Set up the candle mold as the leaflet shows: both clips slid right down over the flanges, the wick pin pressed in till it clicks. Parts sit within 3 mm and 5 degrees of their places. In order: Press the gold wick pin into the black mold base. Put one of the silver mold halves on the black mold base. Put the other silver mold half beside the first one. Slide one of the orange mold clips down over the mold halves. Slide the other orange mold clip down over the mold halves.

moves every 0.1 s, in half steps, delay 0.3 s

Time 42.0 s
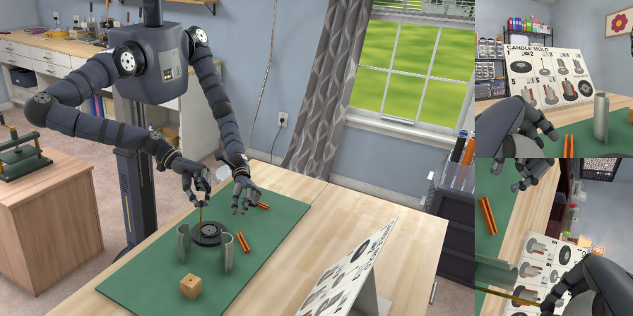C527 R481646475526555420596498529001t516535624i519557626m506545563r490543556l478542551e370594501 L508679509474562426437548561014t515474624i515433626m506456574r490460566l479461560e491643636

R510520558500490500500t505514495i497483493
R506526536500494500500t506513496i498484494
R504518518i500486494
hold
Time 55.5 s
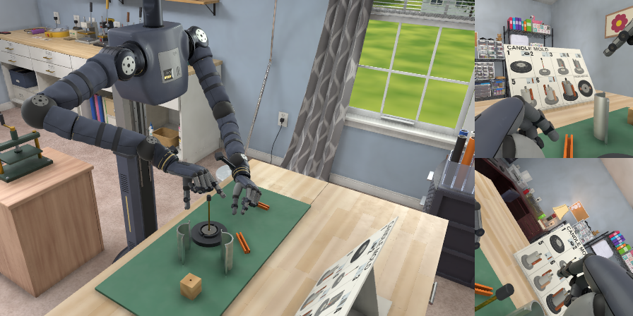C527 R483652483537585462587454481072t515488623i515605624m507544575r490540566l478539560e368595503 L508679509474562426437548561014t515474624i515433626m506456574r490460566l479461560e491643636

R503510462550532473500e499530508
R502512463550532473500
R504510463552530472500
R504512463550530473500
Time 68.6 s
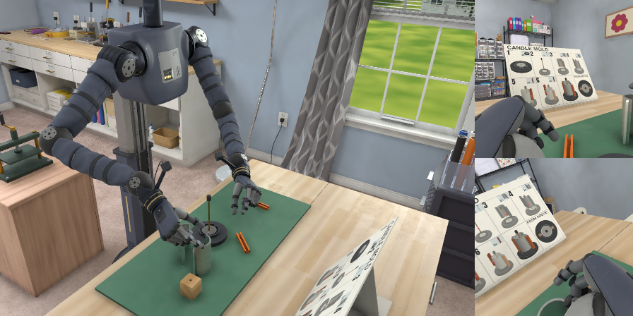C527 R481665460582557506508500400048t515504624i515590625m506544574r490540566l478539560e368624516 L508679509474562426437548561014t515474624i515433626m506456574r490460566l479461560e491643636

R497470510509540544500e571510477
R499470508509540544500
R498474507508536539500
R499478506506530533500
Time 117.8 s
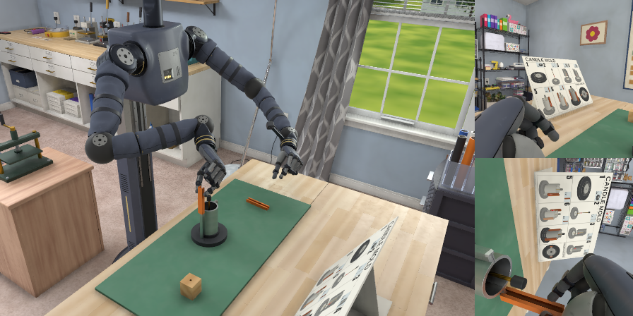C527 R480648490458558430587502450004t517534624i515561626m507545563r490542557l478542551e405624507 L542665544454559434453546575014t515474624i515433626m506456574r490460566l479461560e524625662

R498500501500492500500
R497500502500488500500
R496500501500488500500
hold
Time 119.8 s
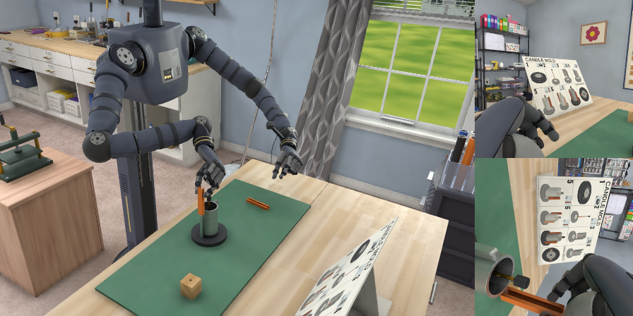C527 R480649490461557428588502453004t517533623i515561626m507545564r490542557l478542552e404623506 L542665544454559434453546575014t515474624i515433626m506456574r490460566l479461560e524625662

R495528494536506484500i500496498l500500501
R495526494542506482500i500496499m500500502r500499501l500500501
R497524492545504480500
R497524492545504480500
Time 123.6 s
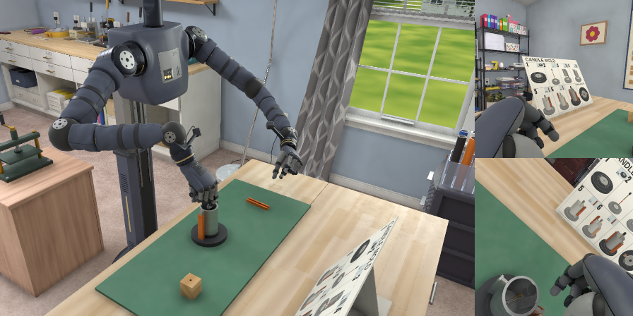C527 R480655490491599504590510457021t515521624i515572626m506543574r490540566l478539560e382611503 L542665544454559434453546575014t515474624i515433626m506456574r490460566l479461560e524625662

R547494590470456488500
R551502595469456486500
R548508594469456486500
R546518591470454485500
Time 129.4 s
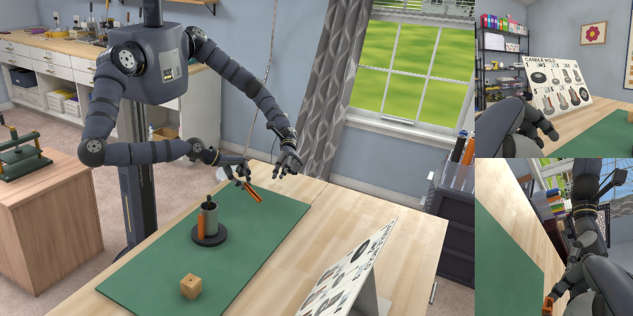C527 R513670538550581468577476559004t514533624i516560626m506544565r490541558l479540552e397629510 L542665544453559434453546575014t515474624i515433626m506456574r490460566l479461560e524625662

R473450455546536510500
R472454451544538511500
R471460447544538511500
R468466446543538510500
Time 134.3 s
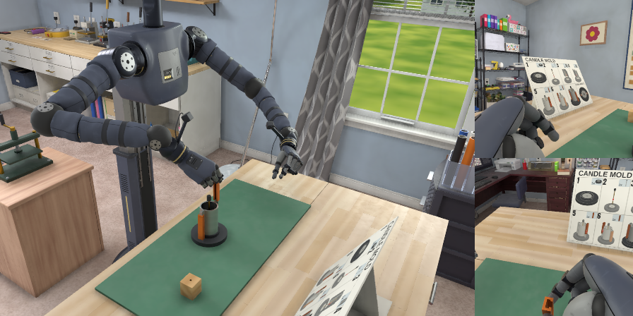C527 R489646504533581549581503441004t513533624i516559625m506545563r490543556l478541551e373601502 L542665544454559434453546575014t515474624i515433626m506456574r490460566l479461560e524625662

R502500499500500503500
R502500499500500503500
hold
Rt501510497i501490497
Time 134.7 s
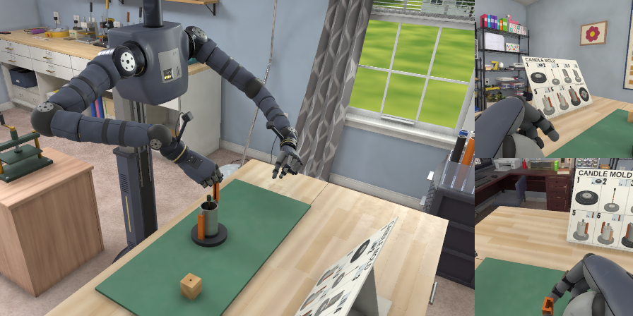C527 R489646504532581549580504441004t513533624i516559625m506545563r490543556l478541551e373601502 L542665544454559434453546575014t515474624i515433626m506456574r490460566l479461560e524625662

Rt501506498i501494498
Rt501507498m500500501
Rr500499501
R500500500l501500501
R500496500500502500500
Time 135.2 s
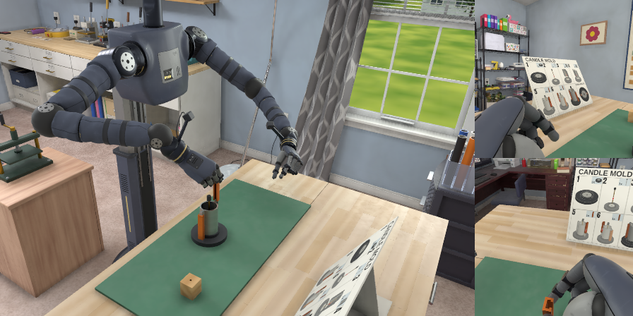C527 R489646504532581549580504441004t513533624i516559625m506545563r490543556l478541551e374601502 L542665544454559434453546575014t515474624i515433626m506456574r490460566l479461560e524625662

R498494501498502501500
R500494503
R501496502496500501500
hold
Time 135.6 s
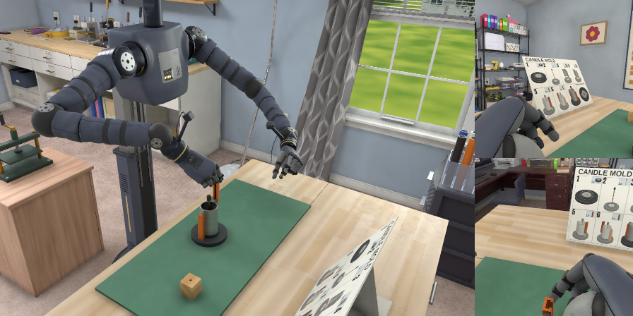C527 R489646504532581549580504440005t513532624i516560625m506545563r490542557l478541552e374601502 L542665544454559434453546575014t515474624i515433626m506456574r490460566l479461560e524625662

hold
R500500500502502499500
R502500499503502498500
R502500499503500498500
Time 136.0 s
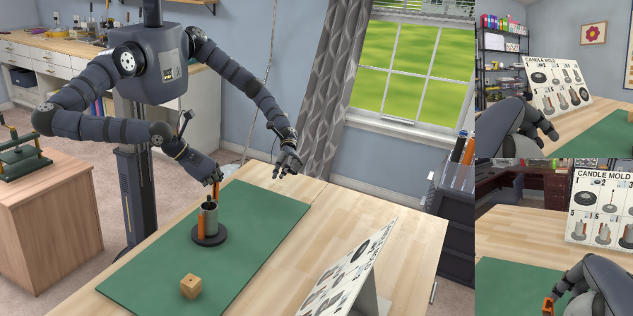C527 R489645504531583547580504440005t512532624i516560625m506545563r490542557l479541552e374601502 L542665544454559434453546575014t515474624i515433626m506456574r490460566l479461560e524625662

R500502500
hold
hold
hold
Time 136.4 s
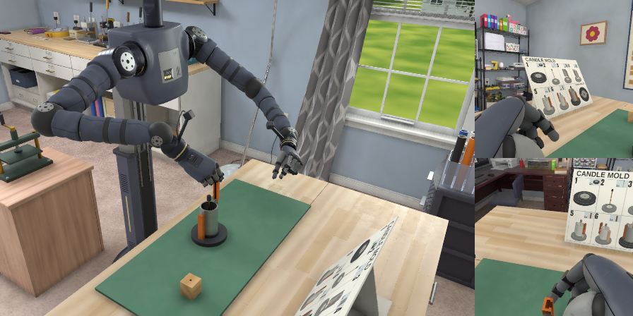C527 R489645504533582548580504439005t512532624i516560625m506545563r490542557l479541552e374601502 L542665544454559434453546575014t515474624i515433626m506456574r490460566l479461560e524625662

R500502503
R499502506
hold
R500500500
hold
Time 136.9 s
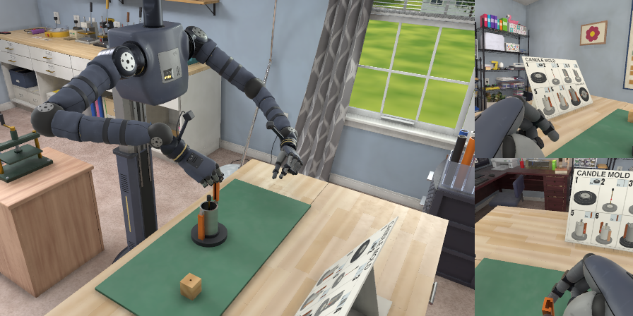C527 R489646504533581548580504440005t512532624i516560625m506545563r490542557l479541552e374601502 L542665544454559434453546575014t515474624i515433626m506456574r490460566l479461560e524625662

R500500500
hold
R500502500
R500504500
R500506500
Rt502509498m500500501
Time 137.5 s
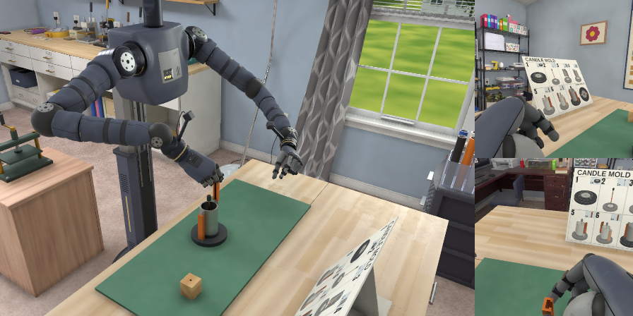C527 R489646505533581548580504440005t512532624i516560625m506545563r490542557l479541552e374601502 L542665544454559434453546575014t515474624i515433626m506456574r490460566l479461560e524625662

R498508501501506502500t502510498i501492498
R498508501501510502500t502512497i501490497m500500499r500501499l500500499
R500508500500500500500t501513496i501488496
R503502500499490498500t501507498i501492498e506498498
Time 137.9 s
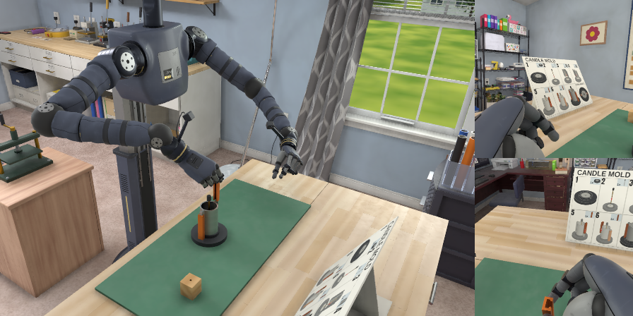C527 R489646504533581548579504439004t513533624i516560625m506545564r490542557l479541552e374601502 L542665544454559434453546575014t515474624i515433626m506456574r490460566l479461560e524625662

R502500499500494500500t501506498i501493498
R500500500500502500500m500500501l500500501
R500500503500504500500r500499501
hold
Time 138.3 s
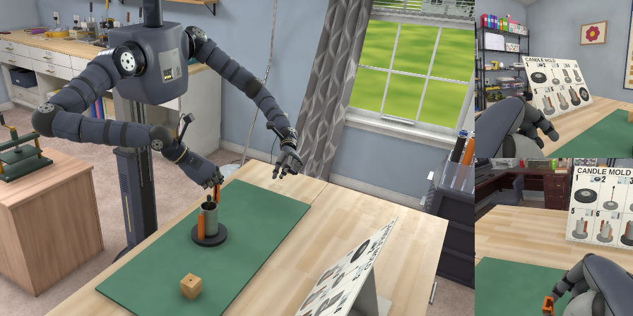C527 R489647504533581548580504440004t513533624i516560626m506545563r490543556l478541551e374601502 L542665544454559434453546575014t515474624i515433626m506456574r490460566l479461560e524625662

R500500500
hold
R500502500
R500512500497500502500t501506499i501494499m500500501
R500524500492500506500t501505499i501495499m500500502r500500501l501500501
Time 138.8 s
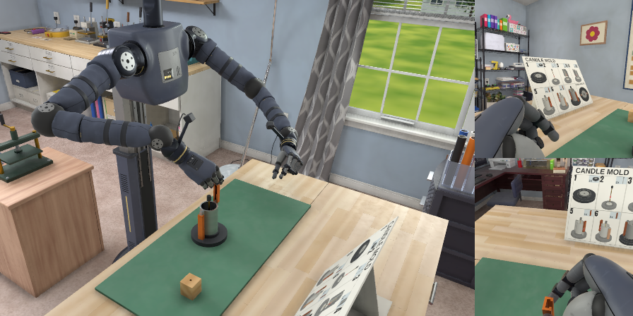C527 R489648505533581548579504438004t513533624i516560625m506545564r490542557l478541552e374601502 L542665544454559434453546575014t515474624i515433626m506456574r490460566l479461560e524625662

R502526503483500511500
R502526506474500515500m500499502r500499502l501499502
R503522508466500522500t501504499m500499502
R505522509461500525500i500496499
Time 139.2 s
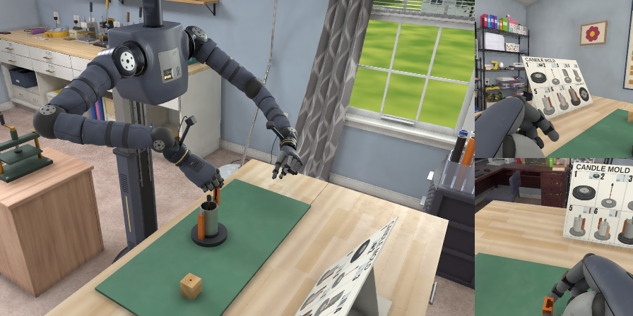C527 R489651504531584544579504438005t513533624i516560626m506545565r490542558l478541552e375602502 L542665544454559434453546575014t515474624i515433626m506456574r490460566l479461560e524625662

R506520508460500526500t501505499i500495499
R503522508460500526500t501506498i501494498
R503520508459500525500t501508498i501492497m500501499
R503520508459500525500t501509498i501491497r500501499l500501499
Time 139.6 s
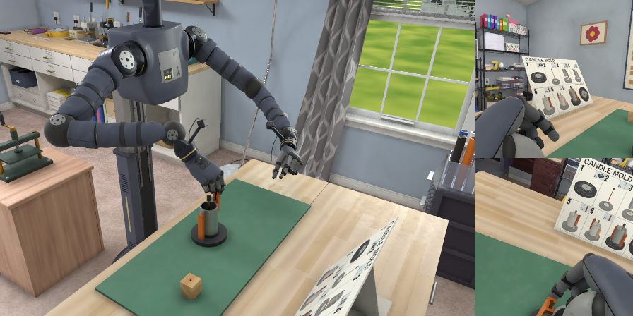C527 R490657505516597521578500438004t513532624i516560626m506544567r490541559l479540554e381609502 L542665544454559434453546575014t515474624i515433626m506456574r490460566l479461560e524625662

R505520509460500526500t501509498m500501498r500501498l500501498
R505522509460500526500t501509498i501492498m500500498
R503526508461500525500t501506499i501494499
R503528508466500522500t501506498i501494498
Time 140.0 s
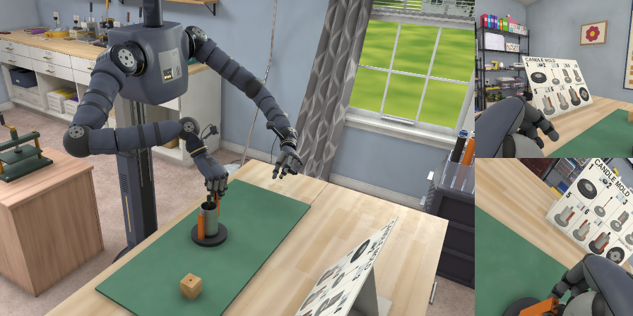C527 R490661505497599490578496438002t513534624i516559625m507544566r490542559l479541553e392618504 L542665544454559434453546575014t515474624i515433626m506456574r490460566l479461560e524625662

R504530505475500517500t500502499i500497499m500500501l500500501
R504530505483500511500m500500502r500500501
R501524502491500505500m500500503r500499502l501499502
R498520501
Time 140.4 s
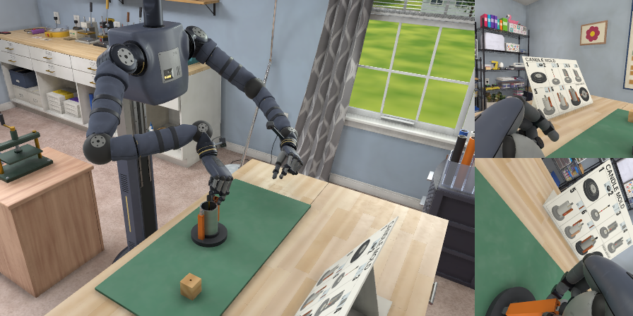C527 R490667506480591465579494439000t513536624i516557625m507544564r490542558l478541552e403625508 L542665544454559434453546575014t515474624i515433626m506456574r490460566l479461560e524625662

hold
R501504502
hold
R500502500
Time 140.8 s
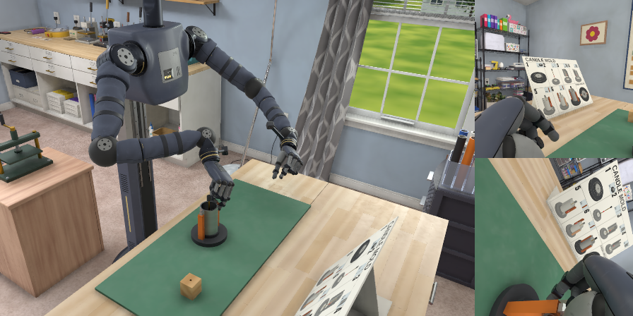C527 R490672506477588459579493440002t512534624i516558625m507544567r490541560l479540554e406628510 L542665544454559434453546575014t515474624i515433626m506456574r490460566l479461560e524625662

Ri501497499r500500501
Rt500502500i500499500r500500501
Rt501500500i500500499r500500499
Rt500498500i499501500r500500499
Rt501497500i500502500
Rt500496500i499504500
Rt502490500i500511500m500500502r500500502l500500502
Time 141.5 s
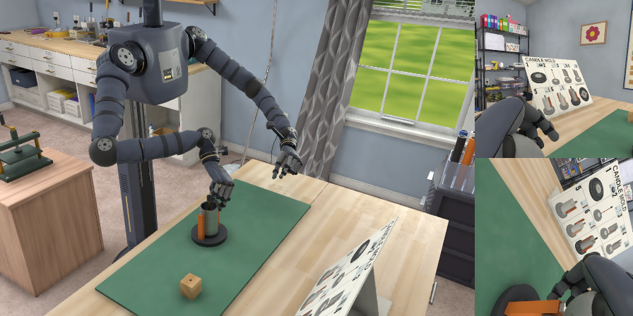C527 R490672506477589459579493440005t511532624i516561626m507544567r491541560l479540554e406628510 L542665544454559434453546575014t515474624i515433626m506456574r490460566l479461560e524625662

Rt502492500l500499504
Ri500507500
Rt502498500m500500502r499500502
Rt501500500m500499505l500500502
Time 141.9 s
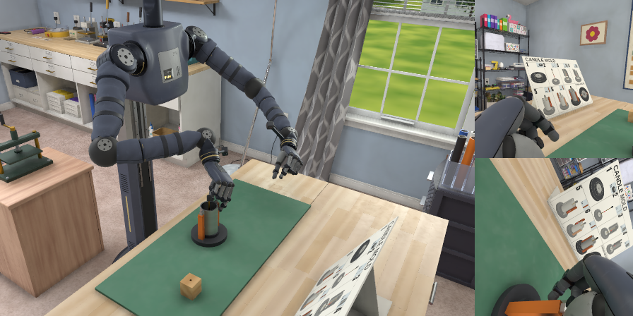C527 R490672506477589460579493440012t512527624i515565626m507544568r491541560l479540554e406628510 L542665544453559434453546575014t515474624i515433626m506456574r490460566l479461560e524625662

Rr500500502
Rm499500502r500500502
Rm499500501r500500502
R501496502e503494495
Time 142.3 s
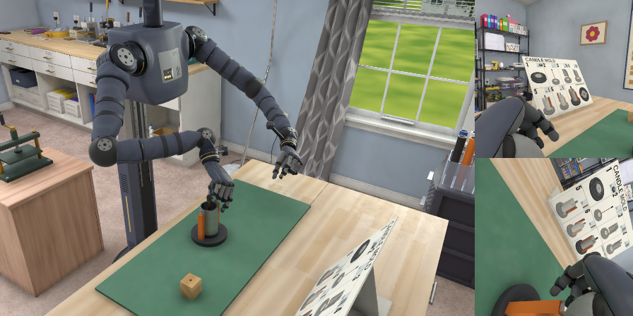C527 R490672506477589460579493440021t515521624i515572626m507544571r490541563l479539558e406628510 L542665544454559434453546575014t515474624i515433626m506456574r490460566l479461560e524625662

R508482514m500500501r500499501
R514464525r500499501
R513446523
R507430512
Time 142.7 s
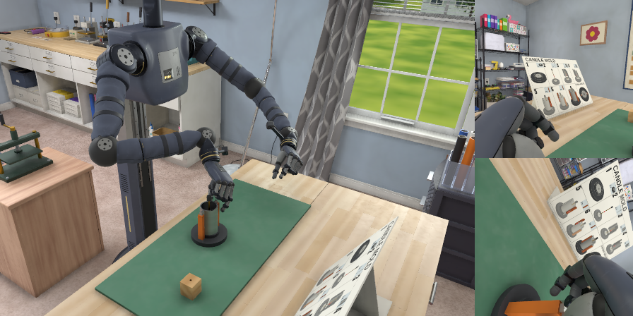C527 R490671506477589460579493440021t515522624i515572626m506543574r490541565l478539559e406628510 L542665544454559434453546575014t515474624i515433626m506456574r490460566l479461560e524625662

R499418498
R490412485
R477418464e485456471
R468424449
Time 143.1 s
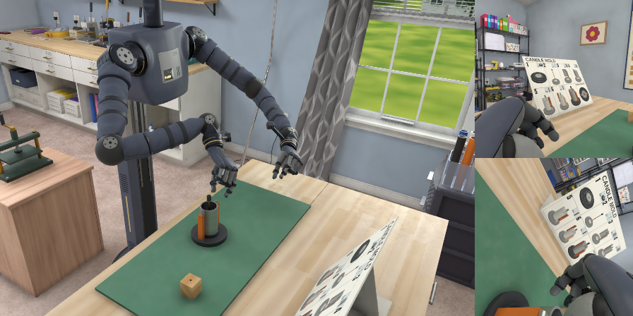C527 R493658510478589459580493440021t515522624i515572626m506543574r490540566l479539559e411627509 L542665544453559434453546575014t515474624i515433626m506456574r490460566l479461560e524625662

R463426440
R460428440
R465440449
R474456464
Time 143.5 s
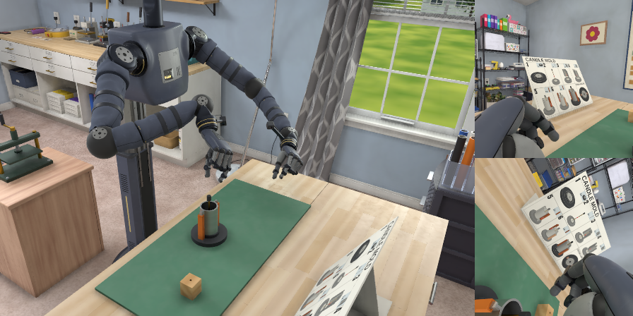C527 R487641502477589459580493440021t515522624i515572626m506543574r490540566l479539559e408618504 L542665544453559434453546575014t515474624i515433626m506456574r490460566l479461560e524625662

R487476480
hold
hold
hold
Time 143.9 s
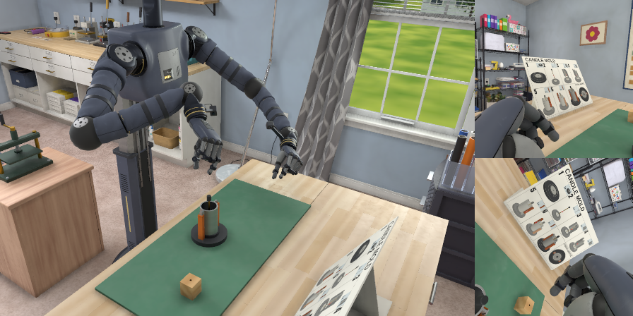C527 R481629492477589460580493440021t515522624i515572626m506543574r490540566l479539559e400609499 L542665544454559434453546575014t515474624i515433626m506456574r490460566l479461560e524625662

R499514493509500495500
R496530482519500488500
R493546475529500482500
R492554471536500477500
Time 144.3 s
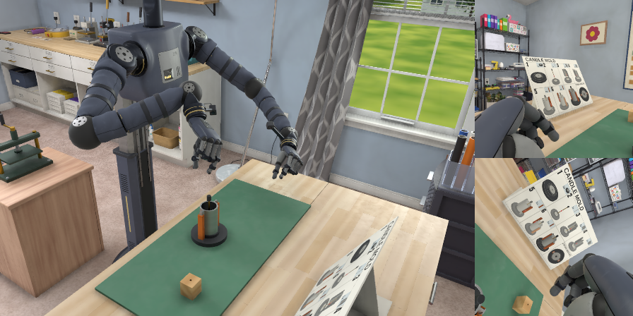C527 R481629491478589460580493440021t515522624i515572626m506543574r490540566l479539559e399609499 L542665544453559434453546575014t515474624i515433626m506456574r490460566l479461560e524625662

R494556467539500475500
R495556468539500475500e440470504
R498558468537500476500
R498560468537500476500
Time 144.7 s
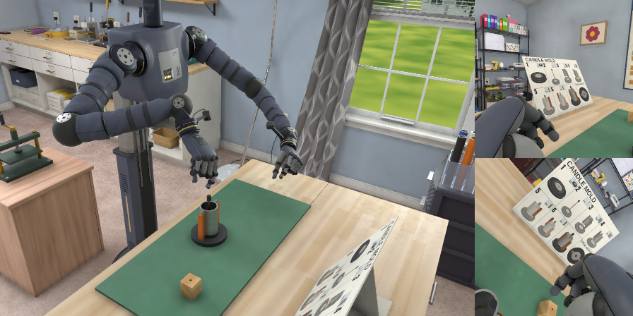C527 R480640486490598482579496438021t515522624i515572626m506543574r490540566l479539559e388607500 L542665544454559434453546575014t515474624i515433626m506456574r490460566l479461560e524625662

R498558471533500477500
R497556477527500479500
R500556490516500488500
R503554500508500494500
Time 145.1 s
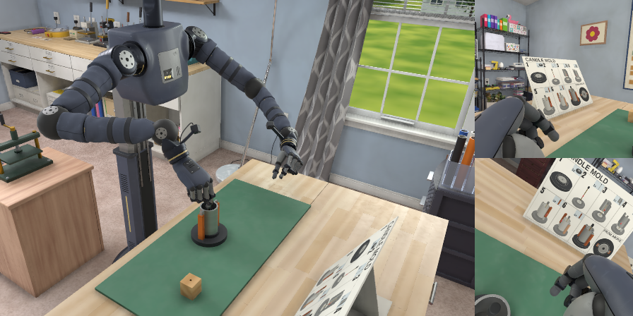C527 R480653481508599510578500438021t515522624i515572626m506543574r490540566l479539559e378603501 L542665544454559434453546575014t515474624i515433626m506456574r490460566l479461560e524625662

R506554508
R505550509
R502530506
hold
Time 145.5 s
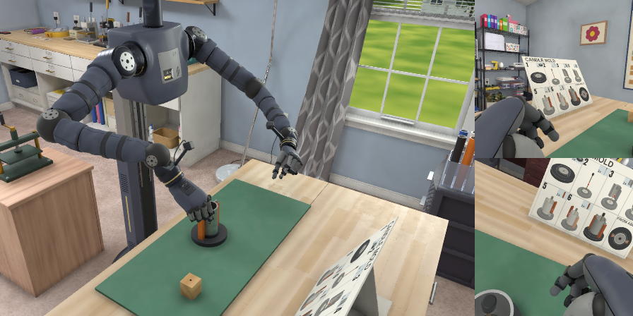C527 R481665479516597521579501438021t515522624i515572626m506543574r490540566l479539559e376606502 L542665544454559434453546575014t515474624i515433626m506456574r490460566l479461560e524625662

R500500500
hold
R501500502
R501500504
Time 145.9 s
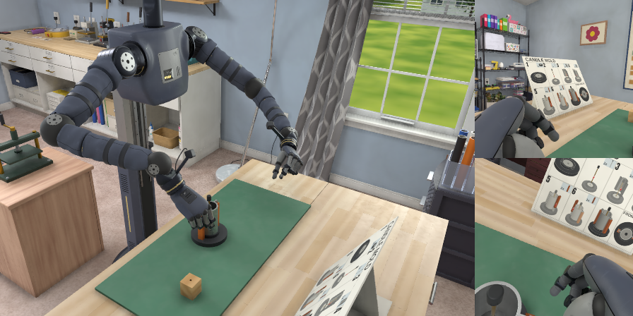C527 R481670480516597521579500438021t515522624i515572626m506543574r490540566l479539559e377609503 L542665544454559434453546575014t515474624i515433626m506456574r490460566l479461560e524625662

R499500508
R499500508
R501498507
hold
hold
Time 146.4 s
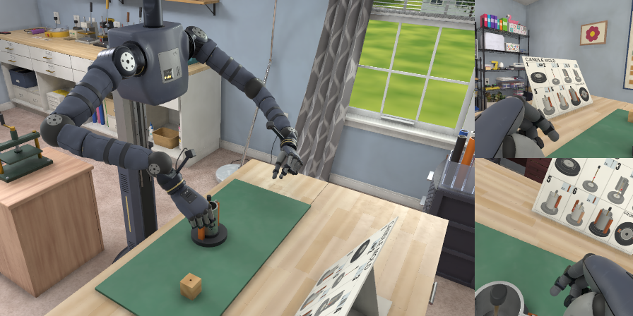C527 R481670481516597521578500438021t515522624i515572626m506543574r490540566l479539559e377609504 L542665544454559434453546575014t515474624i515433626m506456574r490460566l479461560e524625662

hold
hold
R489480486
R478456472
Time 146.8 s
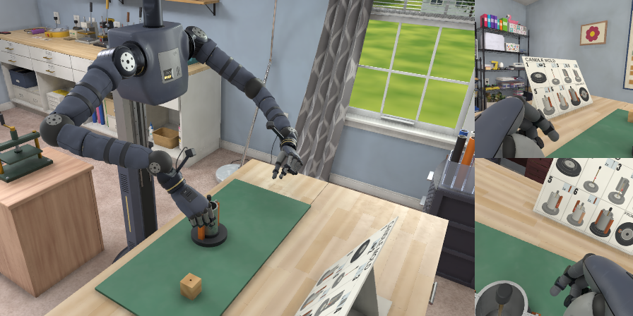C527 R481670482516597520579500438021t515522624i515572626m506543574r490540566l479539559e377609504 L542665544454559434453546575014t515474624i515433626m506456574r490460566l479461560e524625662

R469432463
R463416463
R460406465
R459410471
